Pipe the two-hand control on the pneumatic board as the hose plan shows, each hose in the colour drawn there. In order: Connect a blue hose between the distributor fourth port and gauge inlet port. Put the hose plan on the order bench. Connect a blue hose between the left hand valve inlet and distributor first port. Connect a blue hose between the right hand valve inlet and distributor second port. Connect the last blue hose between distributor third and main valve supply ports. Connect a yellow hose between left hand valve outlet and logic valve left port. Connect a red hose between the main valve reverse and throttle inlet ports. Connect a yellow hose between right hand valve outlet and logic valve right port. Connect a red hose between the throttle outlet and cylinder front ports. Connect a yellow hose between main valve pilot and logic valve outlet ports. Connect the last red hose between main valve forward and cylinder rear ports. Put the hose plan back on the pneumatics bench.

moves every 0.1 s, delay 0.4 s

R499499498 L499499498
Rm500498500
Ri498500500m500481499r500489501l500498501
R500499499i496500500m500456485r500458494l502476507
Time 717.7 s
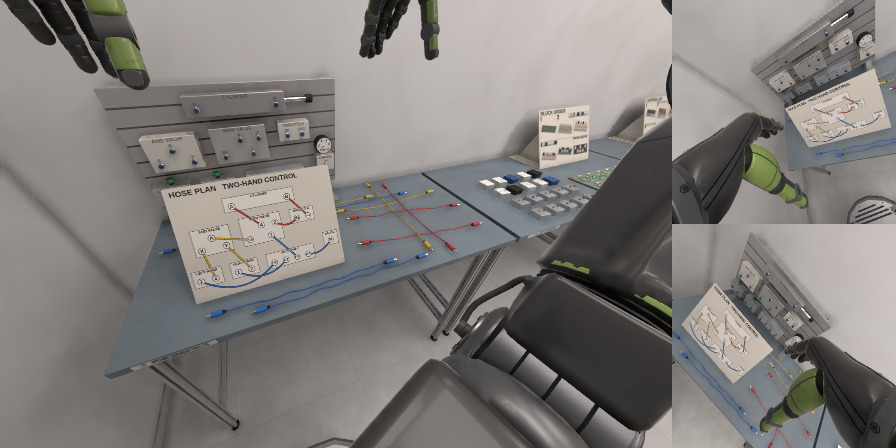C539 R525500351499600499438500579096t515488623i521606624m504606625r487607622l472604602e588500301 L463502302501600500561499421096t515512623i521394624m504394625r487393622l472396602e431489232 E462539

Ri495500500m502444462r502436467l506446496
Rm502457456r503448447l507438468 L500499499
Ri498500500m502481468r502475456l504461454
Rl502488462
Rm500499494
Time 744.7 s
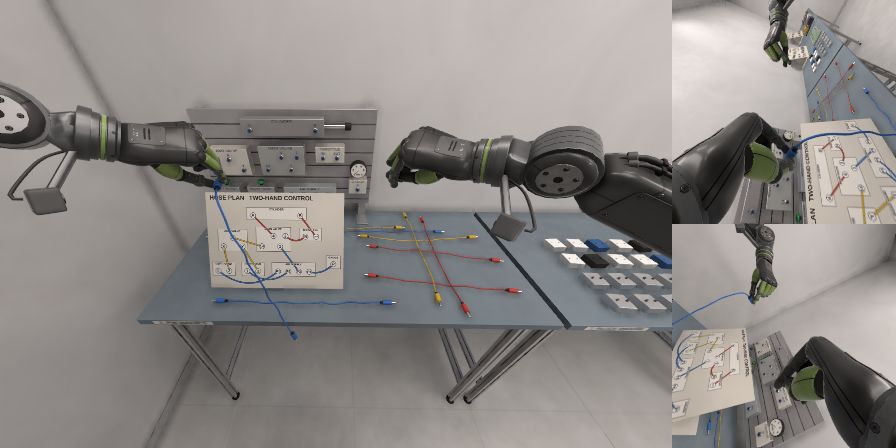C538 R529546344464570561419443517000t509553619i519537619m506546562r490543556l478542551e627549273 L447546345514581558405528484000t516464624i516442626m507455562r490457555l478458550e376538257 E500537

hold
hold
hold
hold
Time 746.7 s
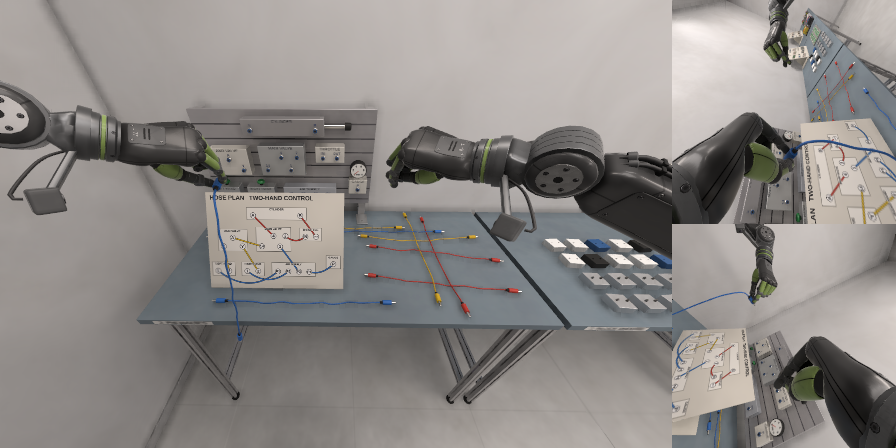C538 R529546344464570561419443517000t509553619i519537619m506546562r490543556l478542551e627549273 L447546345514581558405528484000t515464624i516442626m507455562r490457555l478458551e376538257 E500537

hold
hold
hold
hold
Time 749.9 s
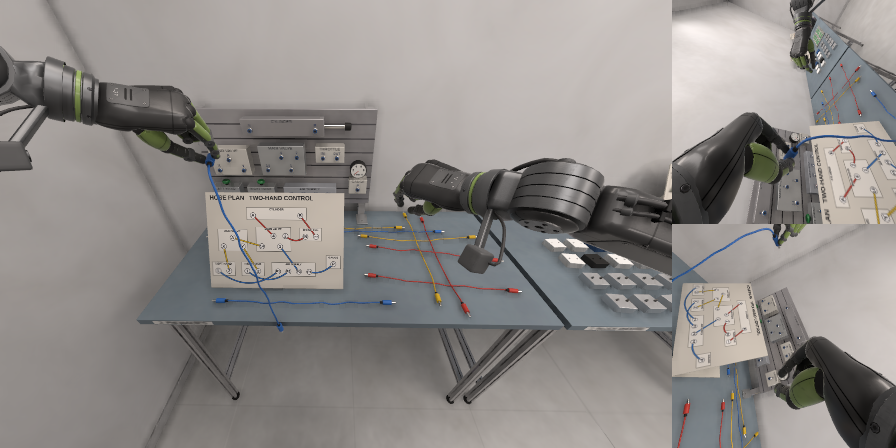C538 R540561343498579561424459550003t513533624i515560626m506544573r490540565l479539559e627549272 L447533345514581557405528484001t516464624i516441626m507455563r490457556l478458551e378533259 E500537

R512518499496513493500 L501482499t500493498l501500501
R512519499496514494500t500497500i499503500 L500482499
R511517499497513495500i500502500 L500484499
R509515499497511495500t500498500i500502500 L500486498
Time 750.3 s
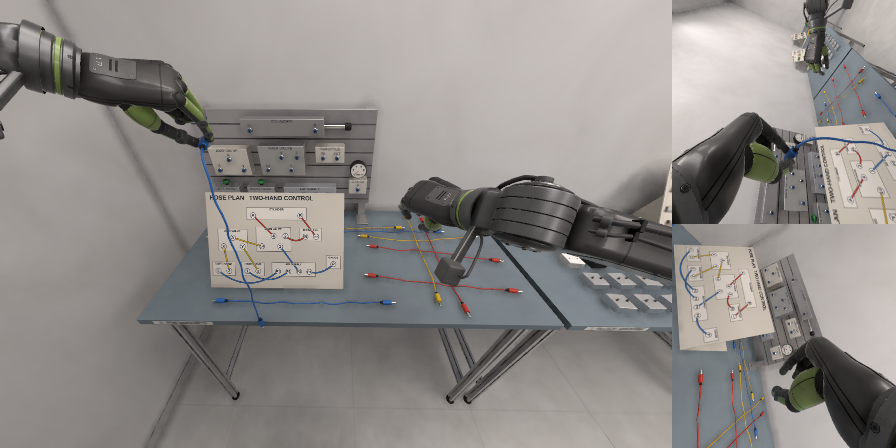C538 R545568343515581556431467565009t515529624i516564625m506544574r490540566l478539559e625549275 L447527345514581557405528484001t516464624i516441626m507455564r490458557l478459552e380530261 E500537

R508511499498508496500 L501489498
R506507499499506497500e496497505 L501492499
R503503499 L501495499e502495500
hold
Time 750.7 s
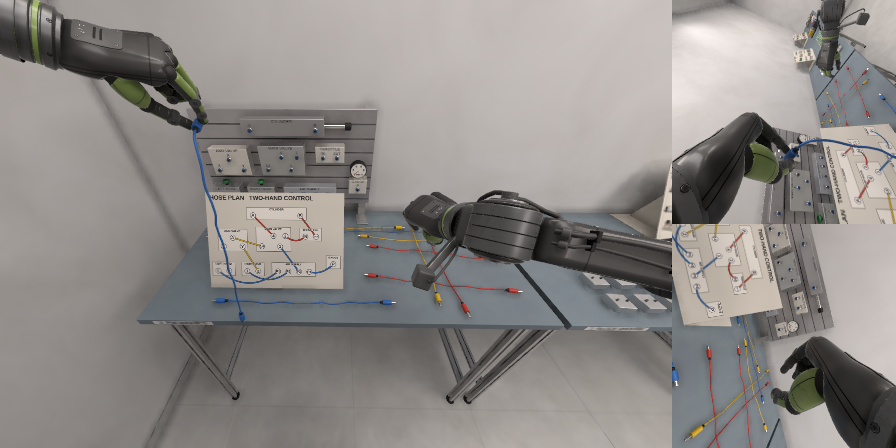C538 R551577342534582546445478581015t515526624i515568625m506544574r490540566l478539559e622550280 L447519345514581557405528484001t515464624i516441626m507455565r490458558l479459553e382527263 E500537

hold
hold
hold
hold
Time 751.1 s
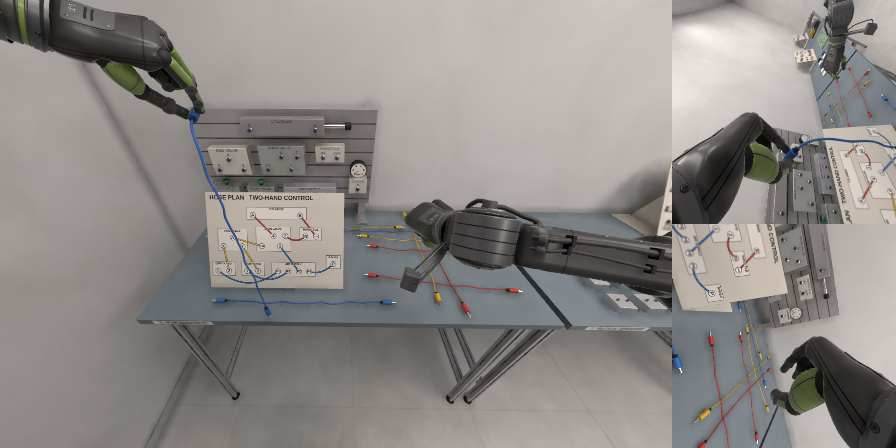C538 R554581342542581541452482586016t515525624i515569625m506544574r490540566l478539559e620549283 L447516345514581557405528484001t515464624i516441626m507455565r490458558l479459553e383525263 E500537

hold
hold
hold
hold
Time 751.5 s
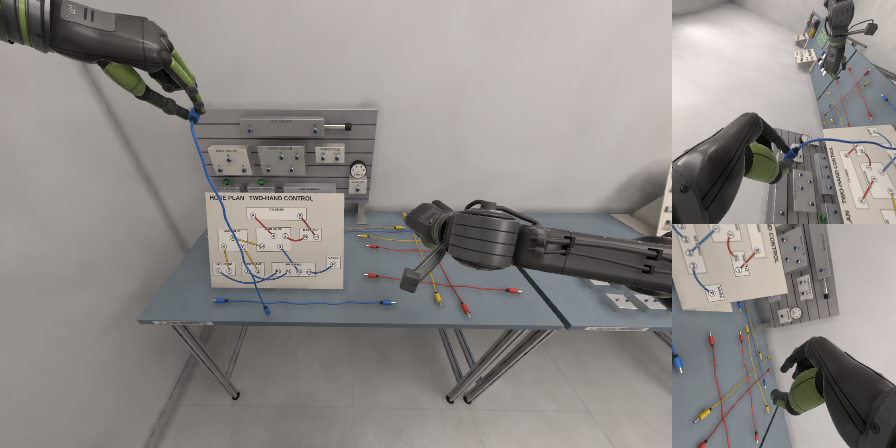C538 R554581342542581541452482586016t515525624i515569625m506544574r490540566l478539559e620550283 L447516345514581558405528484001t515464624i516441626m507455565r490458558l479459553e383525263 E500537

hold
hold
hold
hold
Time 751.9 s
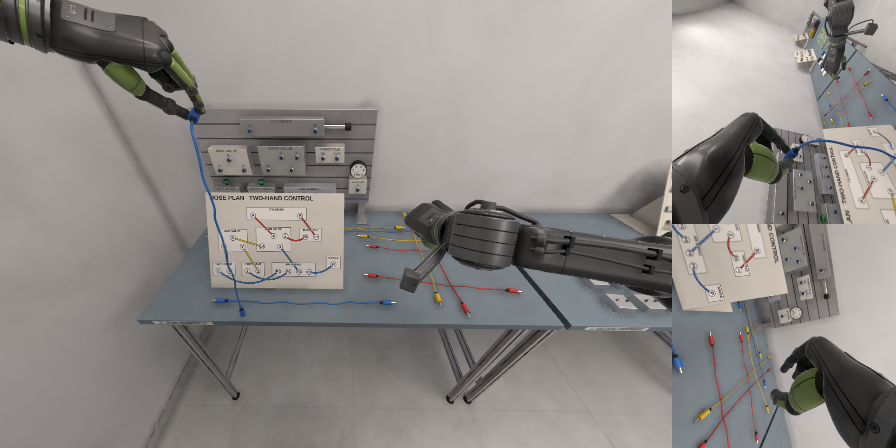C538 R554581342542581541451482586016t515525624i515569625m506544574r490540566l478539559e620550283 L447516345514581558405528484001t515464624i516441626m507455565r490458558l479459553e383525263 E500537

hold
hold
hold
hold
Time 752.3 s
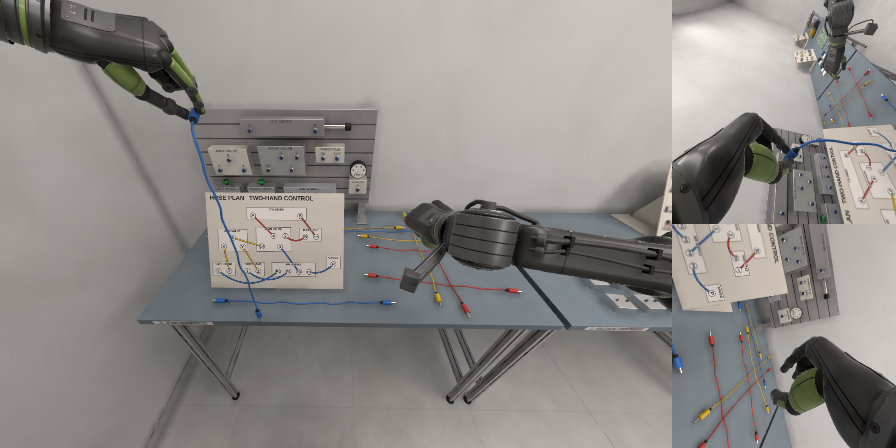C538 R554581342542581541451482586016t515525624i515569625m506544574r490540566l478539559e620550283 L447516345514581558405528484001t515464624i516442626m507455565r490458558l479459553e383525263 E500537

hold
hold
hold
hold
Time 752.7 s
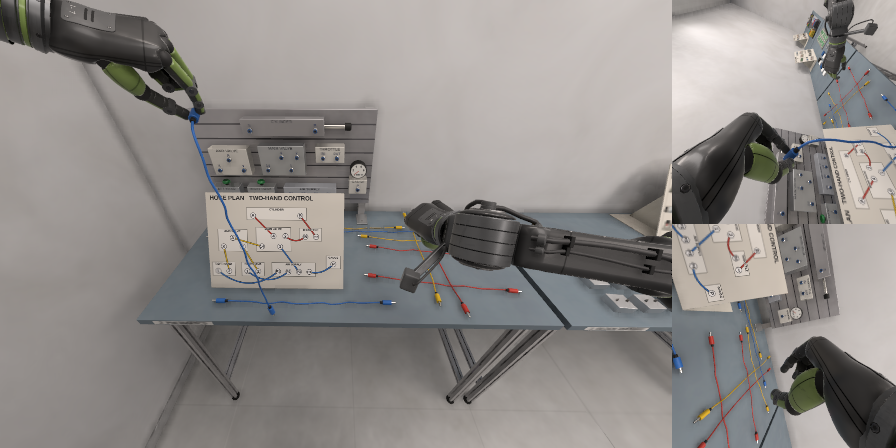C538 R554581342542581541452482586016t515525624i515569625m506544574r490540566l478539559e620550283 L447516345514581558405528484001t515464624i516442626m507455565r490458558l479459553e383525263 E500537

hold
hold
hold
hold
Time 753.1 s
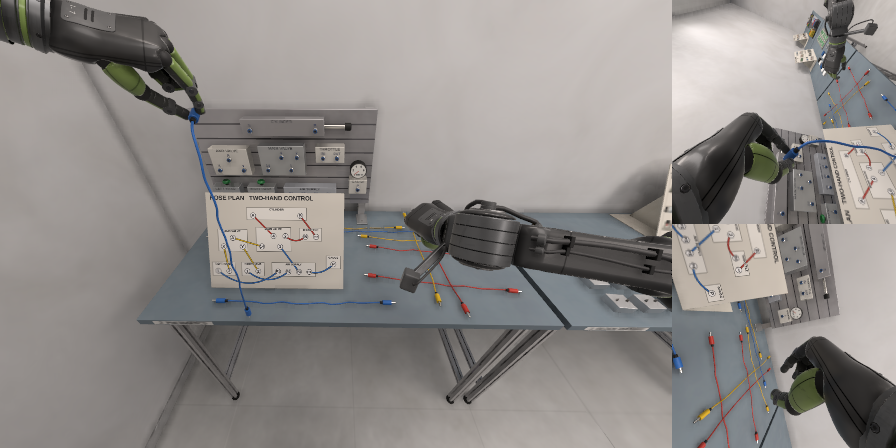C538 R554581342542581541452482586016t515525624i515569625m506544574r490540566l478539559e620550283 L447516345514581558405528484001t515464624i516442626m507455565r490458558l479459553e383525263 E500537

hold
hold
hold
Lt500496499
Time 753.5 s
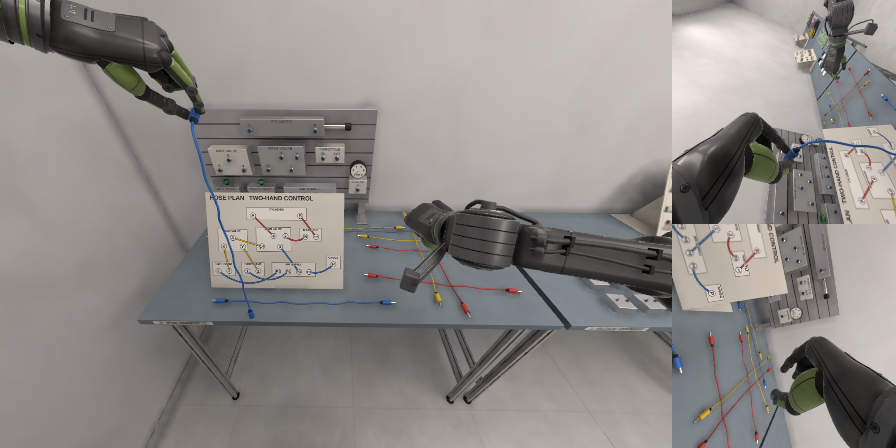C538 R554581342542581541452482586016t515525624i515569625m506544574r490540566l478539559e620550283 L447516345514581558405528484001t515464624i516442626m507455565r490458558l479459553e383525263 E500537

Lt500497499i501504499
Lt500500501i500501501m499501510r500502509l500502507
hold
Lt500499501i500502500
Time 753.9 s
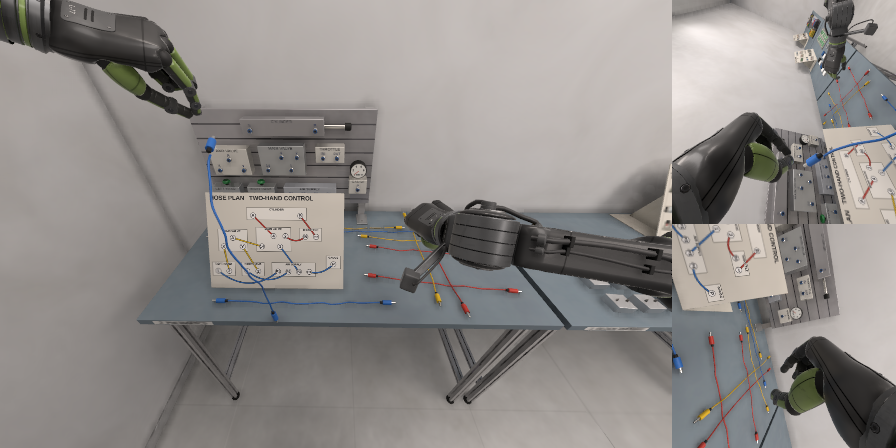C538 R554581342542581541452482586016t515525624i515569625m506544574r490540566l478539559e620550283 L447516345514581558405528484000t516459623i517447624m507455565r490458558l479459553e383525263 E500537

Lt500497501i500503500m500500502
Lt500498499i500503499
Lt501492497i502509497m500500498r500500498l500500498
Lt501486494i503515494m500500497r500500497l501500497
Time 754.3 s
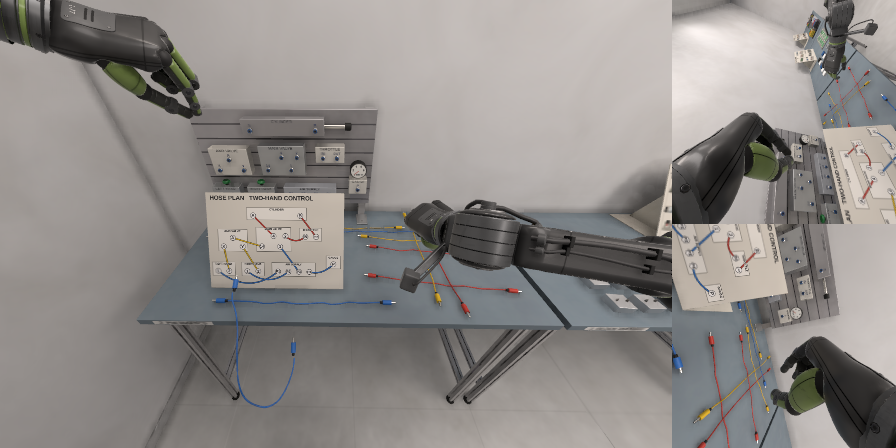C538 R554581342542581541452482586016t515525624i515569625m506544574r490540566l478539559e620550283 L447516345514581558405528484000t515460624i517447626m506457572r490460564l479461558e383525263 E500537

Lt502485494i503515494m500500497
Lt501485495i502515494m500500497r500500497l501499497
Lt501486495m500500497r500500497
Lm500500497r500500497l500500498
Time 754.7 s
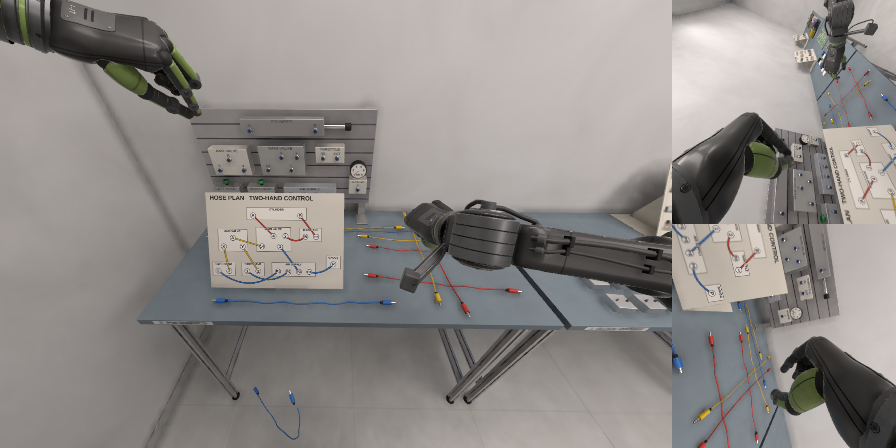C538 R554581342542581541452482586016t515525624i515569625m506544574r490540566l478539559e620550283 L447516345514581557405528484000t515460624i517448625m506457574r490460566l479461559e383525263 E500537

Lm501500497r500500497l500500498
Lm501500497r500500497l500500498
Lm500500497l500499498
Lm500500497r500499498l500499498
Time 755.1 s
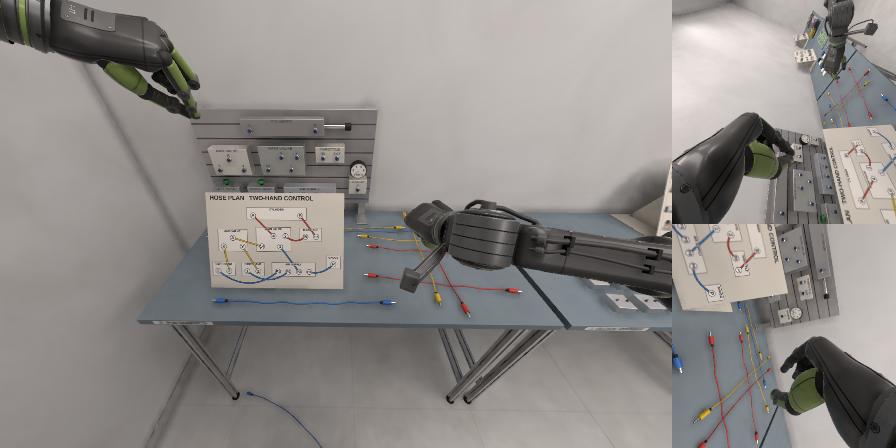C538 R554581342542581541452482586016t515525624i515569625m506544574r490540566l478539559e620550283 L447516345514581558405528484000t516458624i522450625m506456570r490460563l479460556e383525263 E500537

Lm500500497r500499498
Lm500499498l500499499
L509499499r499499499l500499499
L501499499m500499499r499499499
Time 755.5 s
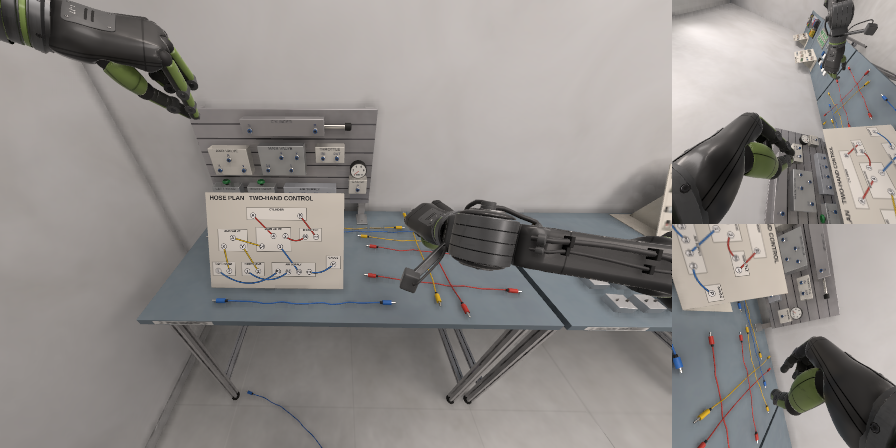C538 R554581342542581541452482586016t515525624i515569625m506544574r490540566l478539559e620550283 L447516345514581557405528484000t516458624i522450625m507456566r491460559l479460553e383525263 E500537

Lr499499499
L496499498r500499499
Lr500498499
hold
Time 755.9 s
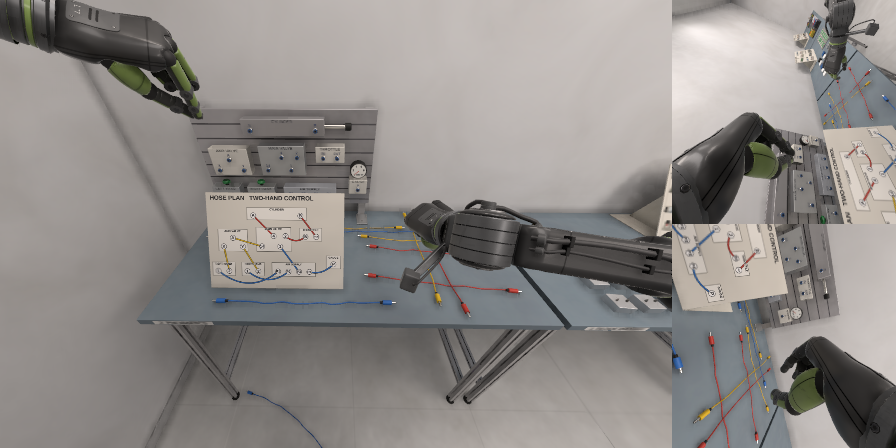C538 R554581342542581541451482586016t515525624i515569625m506544574r490540566l478539559e620550283 L448516345514581558406528484000t516458624i522450625m506456563r490459557l479458551e384525263 E500537

B498500500
B489500500
B476500500
B468501500
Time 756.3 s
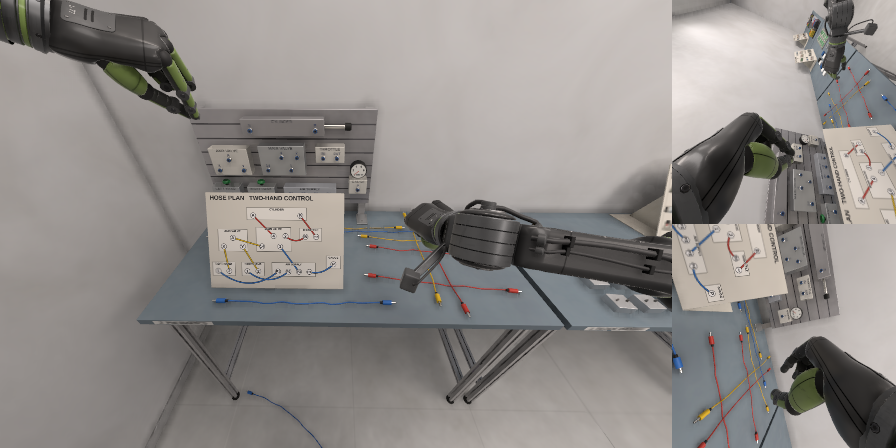C538 R554581342542581541451482586016t515525624i515569625m506544574r490540566l478539559e620550283 L447516345514581558405528484000t516458624i522450625m507455563r490457556l478458551e383525263 E500537

B471501500
B484501500
B496501504
B501503512
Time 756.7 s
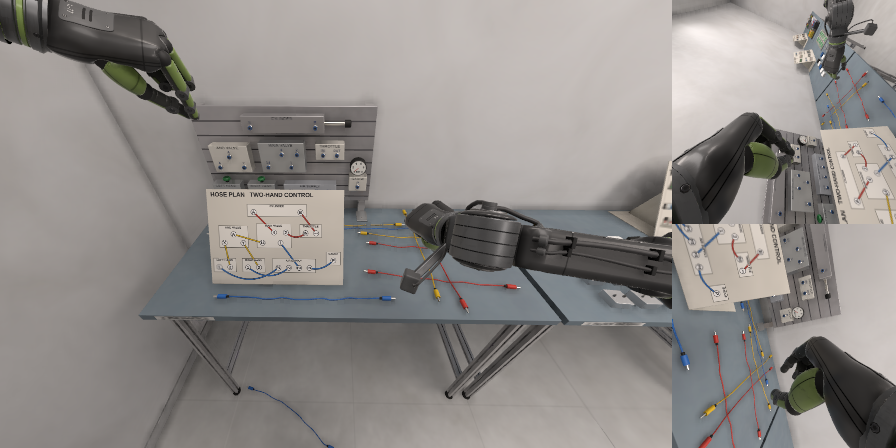C538 R554582341542582540452483586016t515525624i515569625m506544574r490540566l478539559e620549282 L447517344514581557405528483000t516458624i522450625m507455563r490457556l478458551e383525262 E500537

B501505521
B500508529
B499510538
B497512546
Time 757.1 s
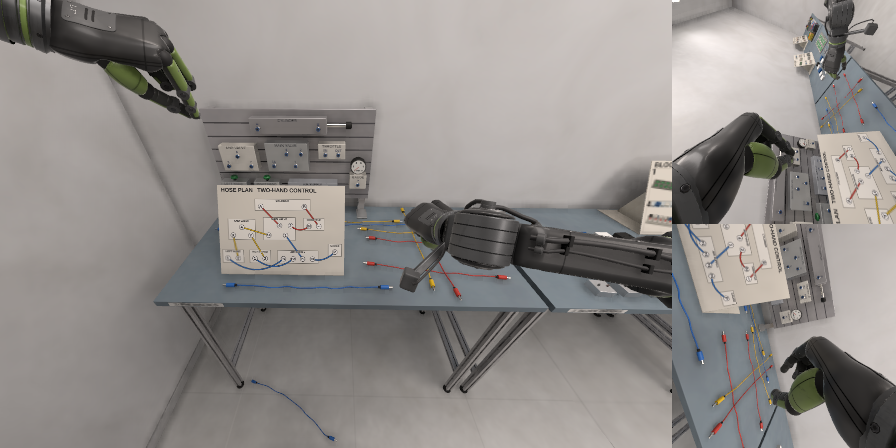C537 R554580343542581542451481585016t515525624i515569625m506544574r490540566l478539559e619550287 L447515346514580559405528484000t516458624i522450625m507455563r490457556l478458551e383525267 E500537

B496514554
B497516561
B497517566
B497518572
